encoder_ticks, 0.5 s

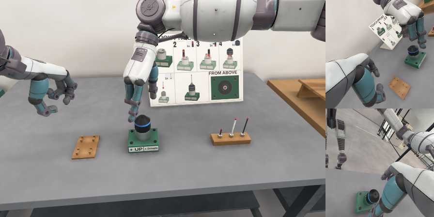R joints 112 20 -94 69 -52 79 96, 751 51 1014, 0 1 -100, -61 79 0, 74, tips 22 -6 153, 22 121 155, 8 55 93. L joints 91 49 -62 83 86 -64 -19, 839 269 1015, 0 0 -100, -68 73 0, 13, tips 24 -35 133, 26 -82 136, 9 -55 93. Torso joints 480. Camera 298 224 1343, 72 -38 -58, -46 -89 1
3318,2270,976,2829,1452,2946,3143,74,22,-6,153,22,121,155,8,55,93,3081,2607,1348,2997,3028,1317,1826,13,24,-35,133,26,-82,136,9,-55,93,480

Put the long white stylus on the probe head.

3325,2231,952,2794,1400,3248,2695,48,22,14,150,22,107,155,8,54,94,3081,2607,1348,2998,3028,1317,1827,13,24,-34,134,26,-82,136,8,-55,93,480
